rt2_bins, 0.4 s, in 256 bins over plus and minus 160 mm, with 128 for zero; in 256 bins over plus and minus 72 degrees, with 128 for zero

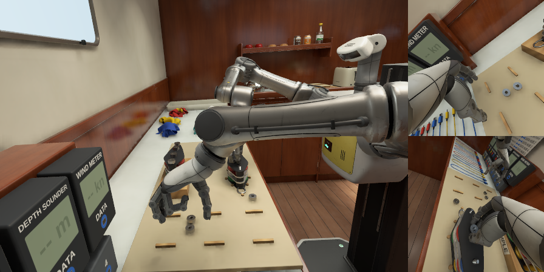R 500 43 917, 0 0 -100, 46 89 0, 19, tips 15 32 135, 26 67 136, 6 67 135, -11 43 71. L 661 371 935, 0 -1 -100, -100 -1 0, 84, tips 10 -1 134, 25 -101 136, 7 -102 135, -11 -44 71. Base. Camera 592 819 1269, 3 -95 -32, -100 -1 -6

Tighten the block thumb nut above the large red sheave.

0 128 128 128 128 128 127 251 129 140 124 127 122 126 128 124 126 128 128 125 128 128 128 128 128 128 48 128 128 128 128 128 128 128 128 128 128 128 128 128 128 128
